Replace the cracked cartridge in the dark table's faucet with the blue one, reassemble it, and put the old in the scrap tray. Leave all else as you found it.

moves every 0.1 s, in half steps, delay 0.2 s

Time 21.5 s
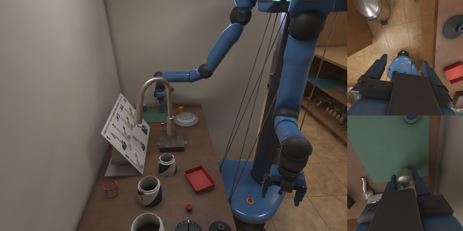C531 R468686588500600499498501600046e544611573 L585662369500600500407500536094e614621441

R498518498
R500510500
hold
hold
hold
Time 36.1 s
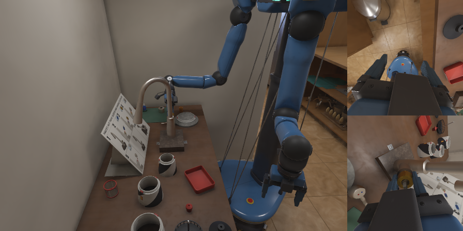C531 R487662515501571429486430430039e566621562 L585662369500600500407500536094e614621441

hold
hold
R500496502500500498514
R500496502500500498509
hold
hold
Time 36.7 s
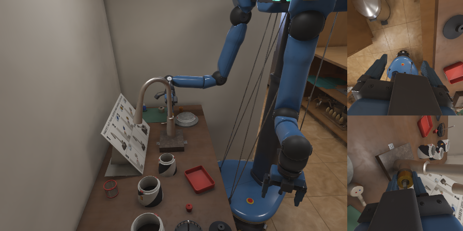C531 R487662515501571429488430430040e566621562 L585662369500600500407500536094e614621441

hold
hold
R500500500501508492500
R502500500502522478500
R502500500501540460500
R502500500501558442500
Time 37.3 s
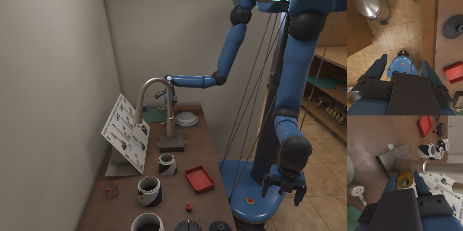C531 R487662516502571430481431430048e566621562 L585662369500600500407500536094e614621441

R500500500501568434500
R500500500502570430500
R500500500502572430500
R500498500502572430500
R500498500500570430500
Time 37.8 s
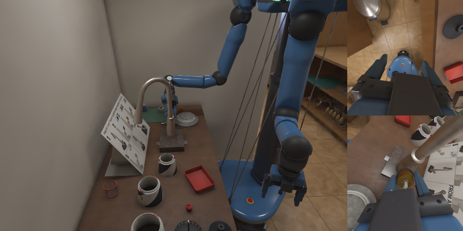C531 R487662516502571430415464462048e566621562 L585662369500600500407500536094e614621441

R500498500500570430500
R500500500502570430500
R500500500502570430500
R502500500502570430500
R502500500502572430500
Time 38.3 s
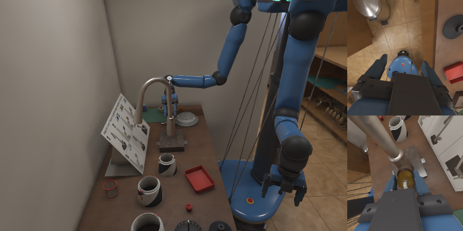C531 R487662516502571429408529527048e566621562 L585662369500600500407500536094e614621441

R502500500502572430500
R500500500500570430500
R500500500500570430500
R498500500502570428500
R500500500502570430500
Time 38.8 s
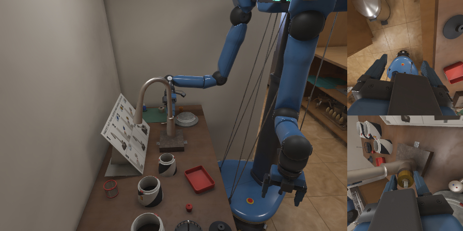C531 R487662516501571429479569569048e566621562 L585662369500600500407500536094e614621441

R500498500502572430500
R500500500502572430500
R500500500500570430500
R500500500500570430500
R500500500502572430500
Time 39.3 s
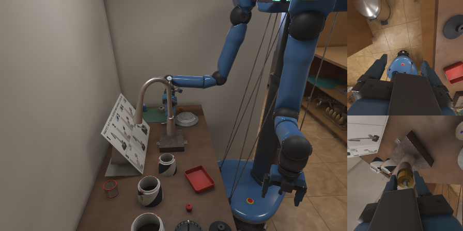C531 R487662515502571430568551553048e566621562 L585662369500600500407500536094e614621441

R500498500502572430500
R500498500502570430500
R500498502502570430500
R498498500502572430500
R498498500500572430500
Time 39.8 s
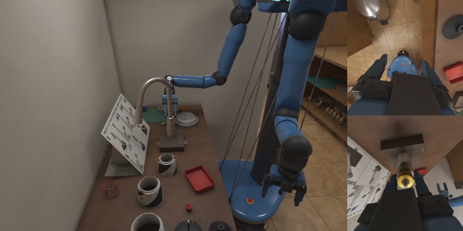C531 R487662515502571430599489491048e566621562 L585662369500600500407500536094e614621441

R500500500500570430500
R502500502501562438500
R502500500502548452500
R500500500500530470500
R500500500501512488500
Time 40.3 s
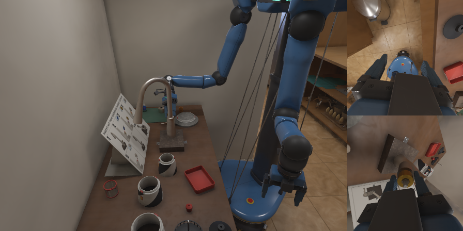C531 R487662516502571429552439440048e566621562 L585662369500600500407500536094e614621441

hold
R500500500500500500500
R500500500500500500460
R500498500500500500460
R500498500500500500460
R500500500500500500460
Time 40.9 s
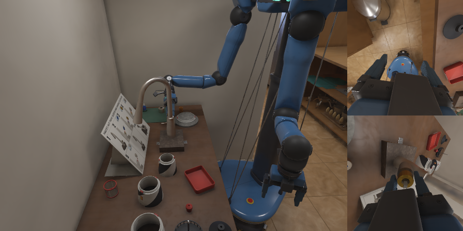C531 R487662516502571430540435435048e566621562 L585662369500600500407500536094e614621441

R500500500500500500490
R500500500500500500490
R500500500500500500490
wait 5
R500500500499492510500
R502500500498482520500
R502500500500470530500
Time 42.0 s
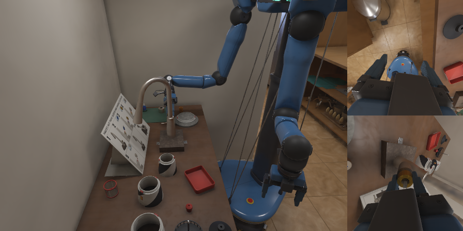C531 R487662516502571430543436436039e566621562 L585662369500600500407500536094e614621441

R502500500499460540500
R502500500498448552500
R502502502499438562500
R502502502499432566500
R502502502499432566500
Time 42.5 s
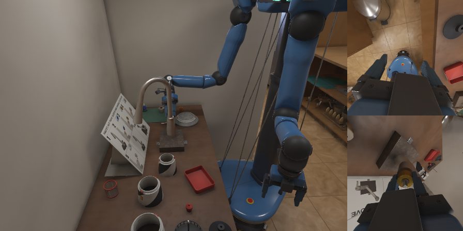C531 R487661515501571430587464466039e566621562 L585662369500600500407500536094e614621441

R500502502499432566500
R500502502499432566500
R500502502499432566500
R500502502499432566500
R500502502499432566500
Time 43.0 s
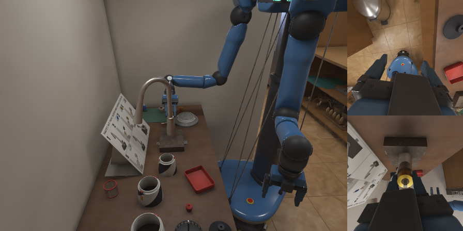C531 R487661515501571429592527528039e566621562 L585662369500600500407500536094e614621441

R498502502499432566500
R498500502499432566500
R498500502501432566500
R498500502501432566500
R498500502501432566500
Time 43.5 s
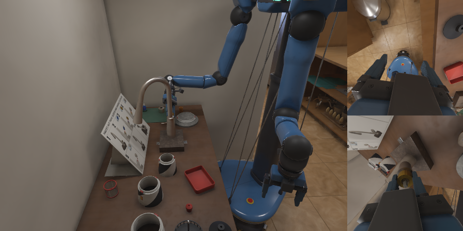C531 R488661516501571429526568568039e567621562 L585662369500600500407500536094e614621441

R498498502501432566500
R498498502501432566500
R498498502501432566500
R498498500501432566500
R498498500501432566500
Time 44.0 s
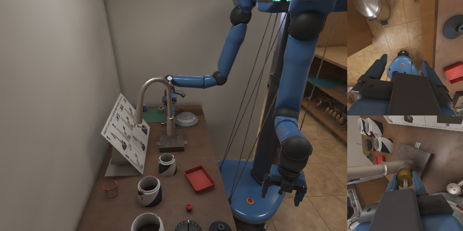C531 R488662516501571429440557556039e566621562 L585662369500600500407500536094e614621441

R498498500499434566500
R498498500498432568500
R498496500498432568500
R498498500499434566500
R498498500499434566500
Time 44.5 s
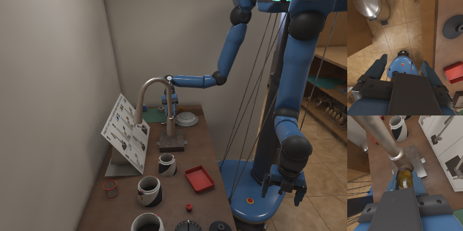C531 R487662516502571429400502500039e566621562 L585662369500600500407500536094e614621441

R500498500498432568500
R500498500498432568500
R500498500499432566500
R500498500499434564500
R500498500499444556500
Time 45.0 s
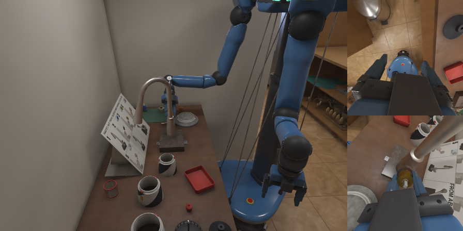C531 R487662516502571430437446444039e566621562 L585662369500600500407500536094e614621441

R502496500498456544500
R502496500500468530500
R502498502500480520500
R502498502499490510500
hold
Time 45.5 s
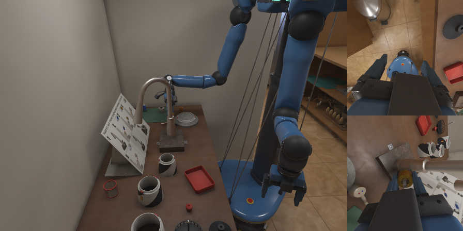C531 R487662516501571430486430430039e566621562 L585662369500600500407500536094e614621441

hold
R502498502500500500515
R502498502500500500509
hold
hold
R500498500500502496500
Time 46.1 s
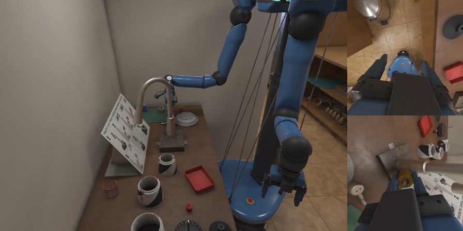C531 R487661516501571429488430430054e566621562 L585662369500600500407500536094e614621441

R500500498501516484500
R500502498500532470500
R500502500500550452500
R500500500501564436500
R502498500502568430500
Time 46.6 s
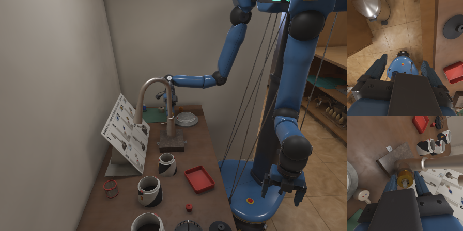C531 R487662516501571429457437436048e566621562 L585662369500600500407500536094e614621441

R500498502502570430500
R498500502502572430500
R500500500502570430500
R500500500500570430500
R500500500500572430500
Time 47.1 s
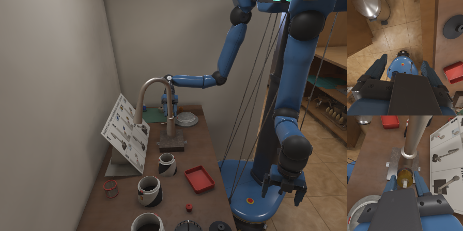C531 R487661516502571430401489487048e566621562 L585662369500600500407500536094e614621441

R502500500502570430500
R502498500502570430500
R500498498502570430500
R500500498502570430500
R500500500502570430500
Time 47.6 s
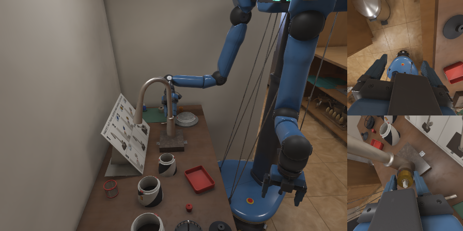C531 R487661516501571430429551550048e566621562 L585662369500600500407500536094e614621441

R502500500500572430500
R502500500500572430500
R500500500502570430500
R500498500502570428500
R500498500502572430500
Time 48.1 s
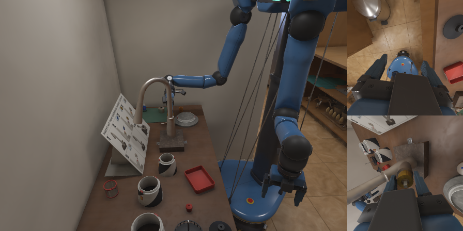C531 R487661516501571430517569570048e566621562 L585662369500600500407500536094e614621441

R500500500502572430500
R500500500500570430500
R500500500500570430500
R500500500502572430500
R500498500502572430500
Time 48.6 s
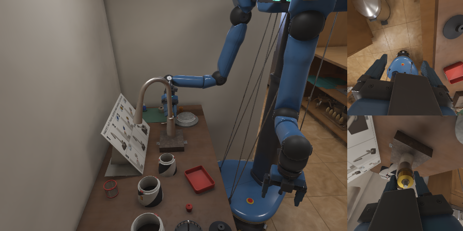C531 R487661516502571429591529531048e566621562 L585662369500600500407500536094e614621441

R500498500502570430500
R500500500502570430500
R500500500502572430500
R500498500500572430500
R500498500500568432500
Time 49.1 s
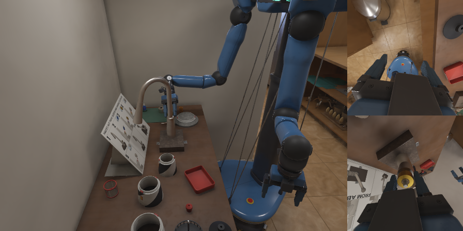C531 R487661516501571430587464465048e566621562 L585662369500600500407500536094e614621441

R500500500501554444500
R500500500501540462500
R500500500502522480500
R502500500
hold
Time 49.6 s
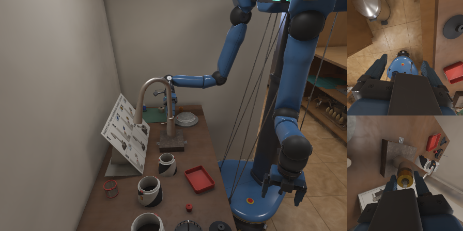C531 R487661516501571430540435435048e566621562 L585662369500600500407500536094e614621441

R500500500500500500460
R500500500500500500460
R500500500500500500460
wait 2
R500498500500500500490
R500498500500500500490
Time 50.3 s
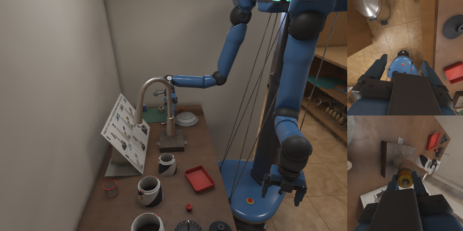C531 R487662516501571430539435435039e566621562 L585662369500600500407500536094e614621441

R500498500500500500490
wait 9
R500496500499490510500
R500498500498480520500
R500498500500470530500
R500498500499460540500
R500498500498448552500
R500498500499438562500
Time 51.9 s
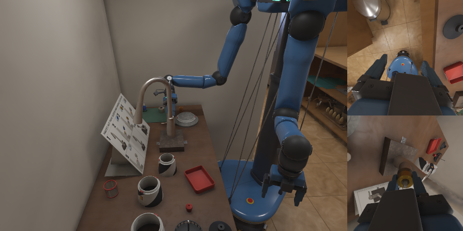C531 R487661516501571430561444444039e566621562 L585662369500600500407500536094e614621441

R500498500499434566500
R500498500499432566500
R500496500499432566500
R500496500499432566500
R500496500499432566500
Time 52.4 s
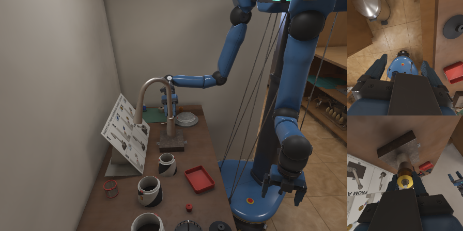C531 R487661516501571430600495496039e566621562 L585662369500600500407500536094e614621441

R498496500499432566500
R500496500499432566500
R500494500499432566500
R500496500499432566500
R500496500500432568500
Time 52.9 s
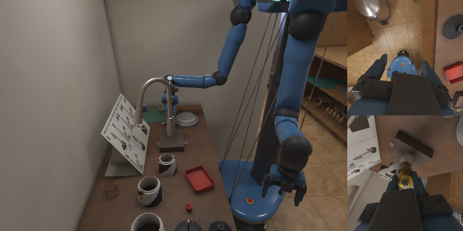C531 R487661516501571429566552553039e567621562 L585662369500600500407500536094e614621441

R500498502500432568500
R500498502501432566500
R500496502501432566500
R500496502501432566500
R500496502501432566500
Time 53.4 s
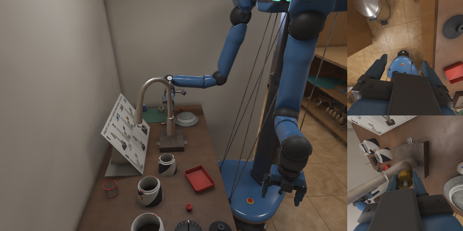C531 R487661516501571429481570569039e566621562 L585662369500600500407500536094e614621441

R500496502501432566500
R500494502499432566500
R500494502498432568500
R500494502498432568500
R500494502499434566500
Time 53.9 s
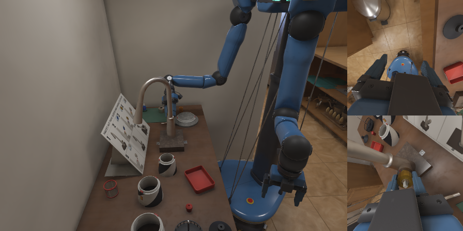C531 R487661516502571429411533531039e566621562 L585662369500600500407500536094e614621441

R500494502499434566500
R500494502498432568500
R500494502498432568500
R500494502499432566500
R500494502499432566500
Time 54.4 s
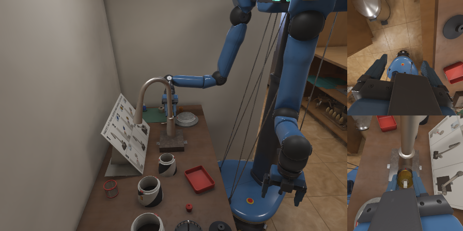C531 R487661516502571429410471469039e566621562 L585662369500600500407500536094e614621441

R500494502499434566500
R500494502499444556500
R500494502498456544500
R500494502500468530500
R500494500500480520500
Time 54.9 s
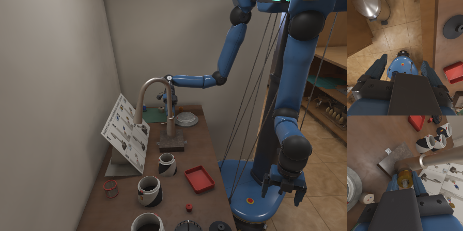C531 R487661516501571430469433432039e566621562 L585662369500600500407500536094e614621441

R500494500499490510500
hold
hold
R500494502
R500492504
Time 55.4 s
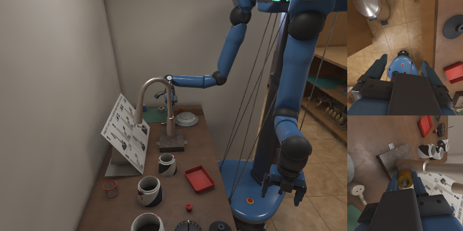C531 R487661516502571430488430429039e566621562 L585662369500600500407500536094e614621441

hold
R500490506
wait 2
R500492502
R500494500500500500514
R500494500500500500509
hold
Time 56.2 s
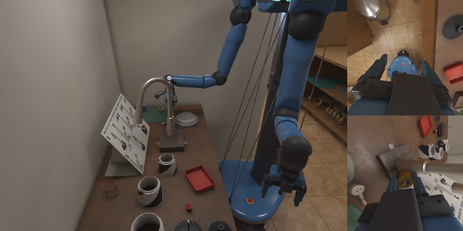C531 R487661516502571430488430429039e566621562 L585662369500600500407500536094e614621441

hold
R502500502
hold
R502502502500502496500
R502500500501516484500
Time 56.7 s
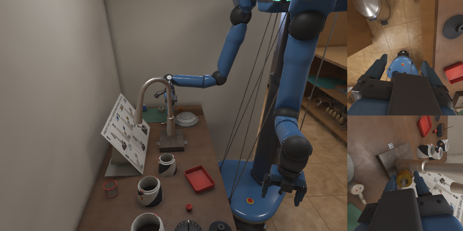C531 R487661516501571429488430430048e566621562 L585662369500600500407500536094e614621441

R500500500500532470500
R500500500500548452500
R502500500501564436500
R502498500502570430500
R502498500502570430500
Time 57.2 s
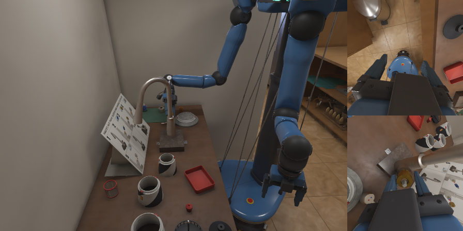C531 R487661516501571430441444442048e566621562 L585662369500600500407500536094e614621441

R500500500502570430500
R500500500502570430500
R500500500500570430500
R500500500500572430500
R500500500502572430500
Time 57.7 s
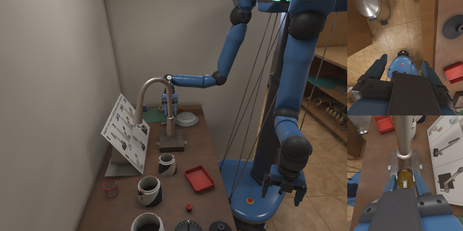C531 R487661516502571429400503500048e566621562 L585662369500600500407500536094e614621441

R502500500502570430500
R502500500502570430500
R500500502502570430500
R500500500500570430500
R500498500500572430500
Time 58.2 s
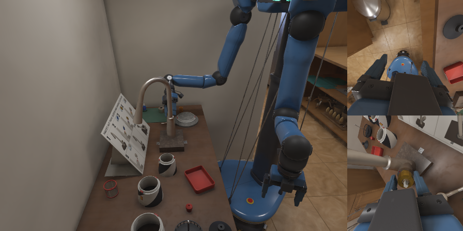C531 R487661516501571430444559558048e566621562 L585662369500600500407500536094e614621441

R500498500502570430500
R500498500502570430500
R500500498502570430500
R500500498500570430500
R500500500500572430500
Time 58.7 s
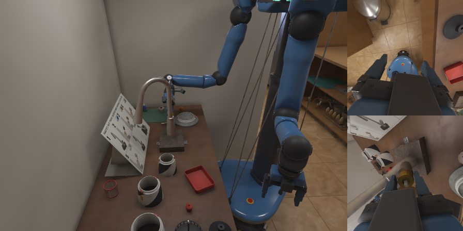C531 R487661516501571430536565567048e566621562 L585662369500600500407500536094e614621441

R500500502502572430500
R502498500502570430500
R502498500502570430500
R500500500502572428500
R500502500500572430500
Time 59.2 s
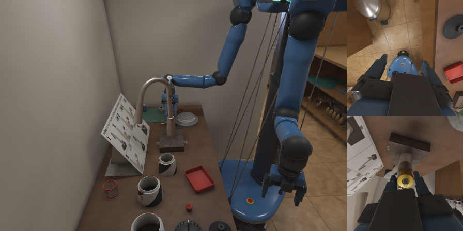C531 R487661516501571430597516519048e566621562 L585662369500600500407500536094e614621441

R500500500500570430500
R500500500502570430500
R500500500502570430500
R500500500502568432500
R500498500500556446500
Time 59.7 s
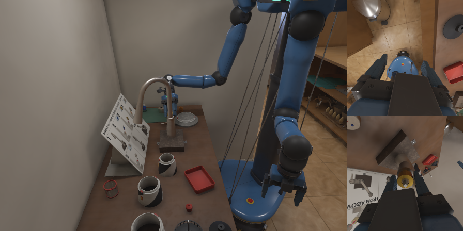C531 R487661516502571429576453455048e566621562 L585662369500600500407500536094e614621441

R502498500501540462500
R502500500502522478500
R500500500
hold
R500500500500500500460
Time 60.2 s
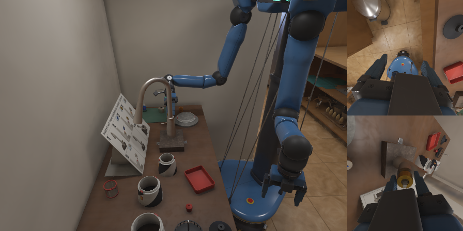C531 R487661516502571430539435435048e566621562 L585662369500600500407500536094e614621441

R500500500500500500460
R500498500500500502460
hold
hold
R502498500498498498461
hold
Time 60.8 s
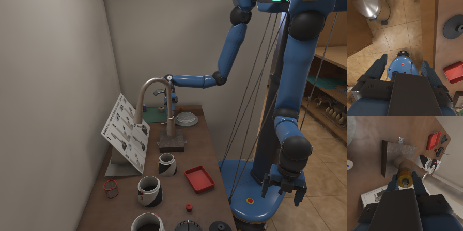C531 R487661516501571430540435435039e566621562 L585662369500600500407500536094e614621441

R502498500500500500500
hold
hold
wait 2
R502498498499492508500
R500498498499482518500
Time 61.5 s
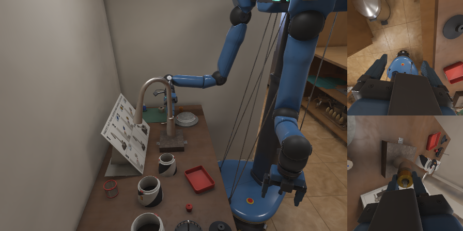C531 R487661516501571430540435435039e566621562 L585662369500600500407500536094e614621441

R502498500500470530500
R502498500499460540500
R502498500498448550500
R502498500499438560500
R502496500499436564500
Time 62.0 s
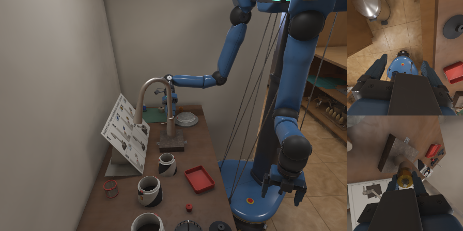C531 R487661516501571430576454455039e566621562 L585662369500600500407500536094e614621441

R502496500499434564500
R502496500499434564500
R502496502499434564500
R502496502499434564500
R502496502499434564500
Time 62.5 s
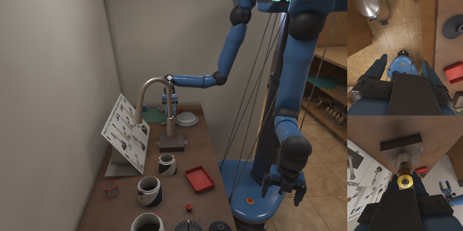C531 R487661516501571430599511513039e567621562 L585662369500600500407500536094e614621441

R500494502499434564500
R500494502499434564500
R500496502499434564500
R500498502499436562500
R500500502500446552500
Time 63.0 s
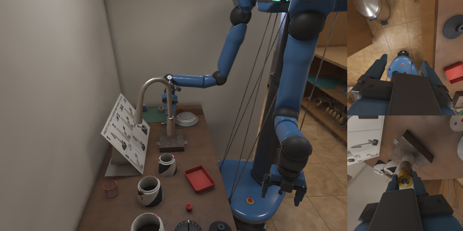C531 R487660516501571429549561562039e566621562 L585662369500600500407500536094e614621441

R500500502501458542500
R502500500500470530500
R502500500500480520500
hold
R500500500500498502500
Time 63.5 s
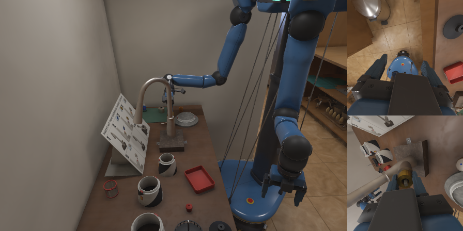C531 R487660517502571430500570571039e566621562 L585662369500600500407500536094e614621441

hold
hold
R500496504
R501492508
R501486512
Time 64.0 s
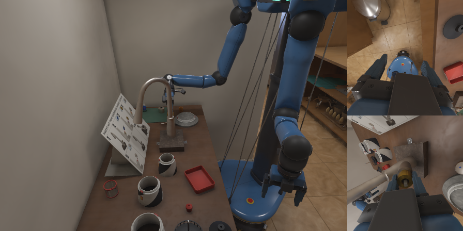C531 R487660517502571430498570571039e566621562 L585662369500600500407500536094e614621441

R501482518
R498478520
R498478520
R499480518
R498484520502500500500
